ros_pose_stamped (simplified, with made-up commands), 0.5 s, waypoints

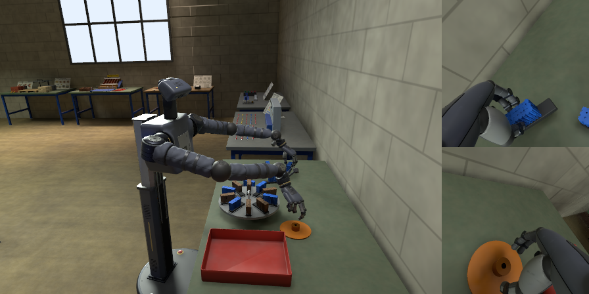R 710 -60 890, 2 2 -100, 77 -64 0, 58, tips 15 10 124, 24 83 125, 7 84 126, -10 41 65, -21 39 60. L 627 513 893, 0 1 -100, -99 17 0, 17, tips 15 -31 124, 24 -63 125, 4 -63 125, -10 -40 59, -21 -41 53. Base. Camera 761 -1270 1645, -31 89 -33, 95 32 -3
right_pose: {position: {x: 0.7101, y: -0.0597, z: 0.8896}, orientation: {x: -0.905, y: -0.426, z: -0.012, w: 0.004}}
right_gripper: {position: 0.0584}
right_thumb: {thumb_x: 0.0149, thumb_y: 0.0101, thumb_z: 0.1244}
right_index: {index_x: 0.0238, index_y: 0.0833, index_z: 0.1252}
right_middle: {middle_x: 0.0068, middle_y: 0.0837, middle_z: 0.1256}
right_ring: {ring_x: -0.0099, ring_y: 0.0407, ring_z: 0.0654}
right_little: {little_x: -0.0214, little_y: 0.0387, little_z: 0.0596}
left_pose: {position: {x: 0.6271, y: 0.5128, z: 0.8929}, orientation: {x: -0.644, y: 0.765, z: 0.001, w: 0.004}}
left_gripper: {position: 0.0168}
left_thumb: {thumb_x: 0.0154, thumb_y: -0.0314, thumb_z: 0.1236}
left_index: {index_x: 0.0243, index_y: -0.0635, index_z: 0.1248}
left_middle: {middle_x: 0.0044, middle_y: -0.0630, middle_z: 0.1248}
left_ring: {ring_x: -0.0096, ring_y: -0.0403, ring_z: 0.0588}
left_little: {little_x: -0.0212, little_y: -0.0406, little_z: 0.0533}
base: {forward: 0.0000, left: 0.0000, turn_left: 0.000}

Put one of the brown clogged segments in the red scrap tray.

right_pose: {position: {x: 0.6382, y: 0.0148, z: 0.9450}, orientation: {x: -0.933, y: -0.348, z: -0.089, w: 0.033}}
right_gripper: {position: 0.0585}
right_thumb: {thumb_x: 0.0147, thumb_y: 0.0102, thumb_z: 0.1244}
right_index: {index_x: 0.0242, index_y: 0.0834, index_z: 0.1252}
right_middle: {middle_x: 0.0068, middle_y: 0.0838, middle_z: 0.1257}
right_ring: {ring_x: -0.0099, ring_y: 0.0408, ring_z: 0.0646}
right_little: {little_x: -0.0208, little_y: 0.0387, little_z: 0.0590}
left_pose: {position: {x: 0.6129, y: 0.4353, z: 0.9287}, orientation: {x: -0.577, y: 0.816, z: -0.001, w: 0.002}}
left_gripper: {position: 0.0019}
left_thumb: {thumb_x: 0.0192, thumb_y: -0.0647, thumb_z: 0.1080}
left_index: {index_x: 0.0214, index_y: -0.0454, index_z: 0.1179}
left_middle: {middle_x: 0.0048, middle_y: -0.0452, middle_z: 0.1166}
left_ring: {ring_x: -0.0106, ring_y: -0.0420, ring_z: 0.0565}
left_little: {little_x: -0.0212, little_y: -0.0412, little_z: 0.0514}
